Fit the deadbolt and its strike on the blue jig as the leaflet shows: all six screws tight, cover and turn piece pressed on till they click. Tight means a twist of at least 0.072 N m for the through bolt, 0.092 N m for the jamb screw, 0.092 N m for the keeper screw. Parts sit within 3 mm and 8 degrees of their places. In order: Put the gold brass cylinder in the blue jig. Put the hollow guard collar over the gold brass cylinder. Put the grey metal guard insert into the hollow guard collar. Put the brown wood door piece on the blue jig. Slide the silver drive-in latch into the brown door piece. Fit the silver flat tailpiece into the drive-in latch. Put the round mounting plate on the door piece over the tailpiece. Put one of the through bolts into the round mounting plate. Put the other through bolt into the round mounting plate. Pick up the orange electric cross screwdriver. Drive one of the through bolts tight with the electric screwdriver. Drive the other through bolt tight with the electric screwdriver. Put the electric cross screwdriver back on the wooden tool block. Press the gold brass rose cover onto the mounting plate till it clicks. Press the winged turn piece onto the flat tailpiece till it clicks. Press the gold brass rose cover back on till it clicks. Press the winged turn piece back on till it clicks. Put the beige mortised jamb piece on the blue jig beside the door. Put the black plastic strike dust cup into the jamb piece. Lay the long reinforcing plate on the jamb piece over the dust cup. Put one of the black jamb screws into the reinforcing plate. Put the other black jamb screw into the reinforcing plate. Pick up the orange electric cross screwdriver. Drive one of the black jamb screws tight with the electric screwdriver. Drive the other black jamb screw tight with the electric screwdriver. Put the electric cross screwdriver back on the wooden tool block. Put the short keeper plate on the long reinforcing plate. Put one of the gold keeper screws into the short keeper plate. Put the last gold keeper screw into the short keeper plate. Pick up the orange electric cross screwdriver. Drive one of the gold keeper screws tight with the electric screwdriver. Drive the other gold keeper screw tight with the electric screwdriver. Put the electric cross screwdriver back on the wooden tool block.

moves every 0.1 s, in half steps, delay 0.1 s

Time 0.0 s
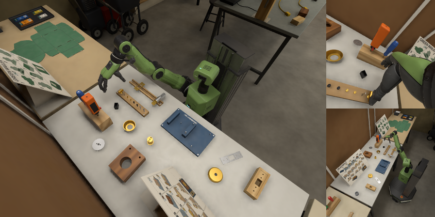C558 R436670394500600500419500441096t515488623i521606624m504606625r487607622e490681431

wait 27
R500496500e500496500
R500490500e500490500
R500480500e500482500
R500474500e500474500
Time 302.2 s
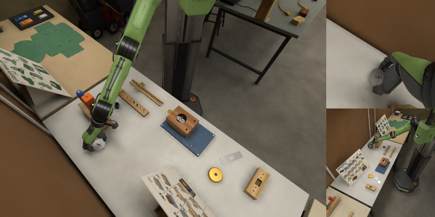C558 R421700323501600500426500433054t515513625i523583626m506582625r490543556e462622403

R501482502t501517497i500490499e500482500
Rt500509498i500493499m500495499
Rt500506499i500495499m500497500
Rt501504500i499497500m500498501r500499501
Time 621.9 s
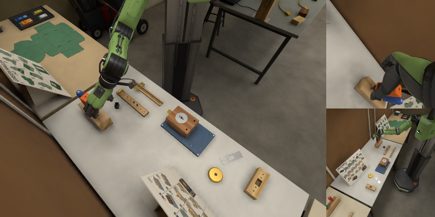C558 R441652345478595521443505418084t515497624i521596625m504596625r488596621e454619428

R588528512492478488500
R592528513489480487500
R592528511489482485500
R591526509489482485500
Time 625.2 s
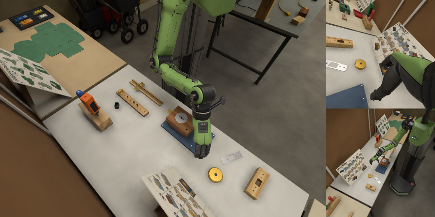C558 R540665310500600500503500400084t515497624i521596625m504596625r488596621e499633395

Rt500494500i502506500m501506500r500469492
Rt500492499i502507499m502508500r501447465
Rt500494499i502506499m502508500r502456449
Rr502479460
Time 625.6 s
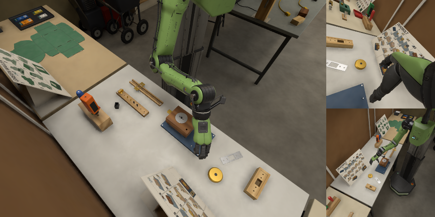C558 R540664311500600500503500400096t515491624i523603625m505602626r488561610e499633395

hold
Rr501499494
Ri500499500m500499499r500500495
R503502497t500508501i500491501m500491499r500501496
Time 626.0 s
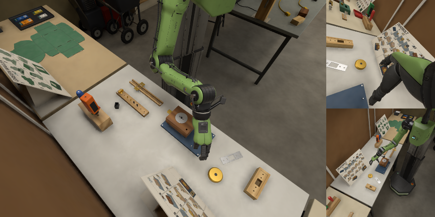C558 R540664311500600500503500400096t515488623i524606624m507606626r490539569e499633395

R510506491500498500500t500505501i500495501m500497500
R517514482500494500500t501519504i499491503m500490501r500501498
R527522473500490500500t500505500i500495500m500494500r500500501
R534528462500488500500t501513501i500492500m500492500r500500499
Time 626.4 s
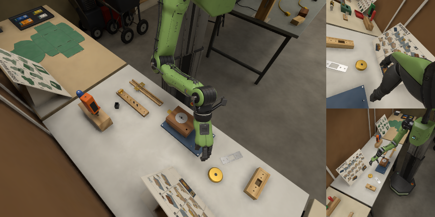C558 R543667308500600500506500400082t515500626i524597627m506597626r490541565e503633393

R541534458500488500500t500495498i500503498m500499500r500500501
R542540453500488500500t500499500i500502500m500497500
R541546451500488500500t500495499i500501500m500501500
R538550454500490500500t500498499i500498500
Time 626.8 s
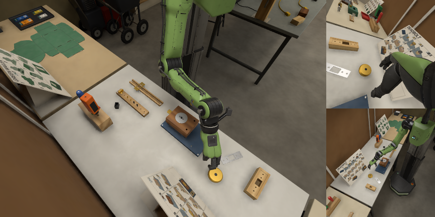C558 R551674299500600501515501401078t515501625i524596626m506593625r490541566e513632386

R535554459499490498500
R530554463497492499500
R528552468497492499500
R521546474500494500500
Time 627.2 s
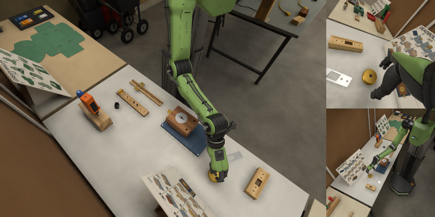C558 R558686291500600500521500402080t515499624i524594626m506594625r490541566e521629379

R515538483500496500500
R511528488
R506524494500498500500
R503520497
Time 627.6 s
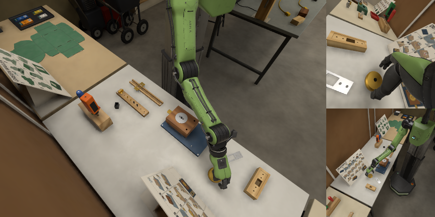C558 R561693287500600501524501403080t515499624i524594626m506594625r490541566e526626374

R500520500498498501500
R500518500
R500516500
R502510499
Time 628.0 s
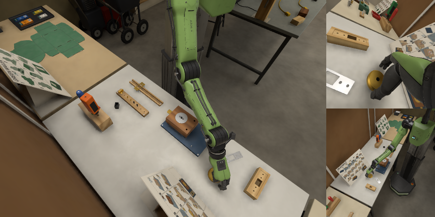C558 R562697287500600500525500403080t515499624i524594626m506594625r490541566e526626374

R500506500500500500500
hold
hold
R500498500
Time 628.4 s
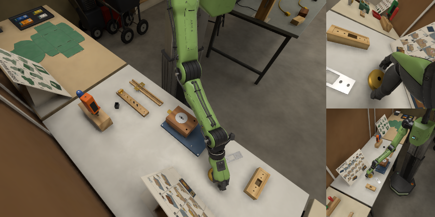C558 R562698287500600500525500403080t515499624i524594626m506594625r490541566e527625373

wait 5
Rt500502500m500499500
R501504502t500504501
R501506502t500514501i500495501m500494500r500500498
R500506500t500503500i500499500m500499500r500499500
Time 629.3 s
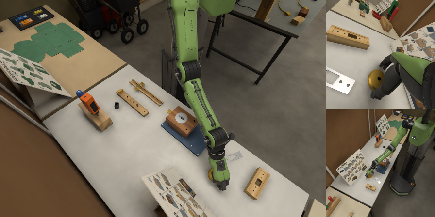C558 R562699287500600500525500403078t515501624i524594626m506594625r490541566e527625373

R500506500t500511500i500495500m500495500r500500498
Rt500494499i500500499m500501500r500500501
hold
hold
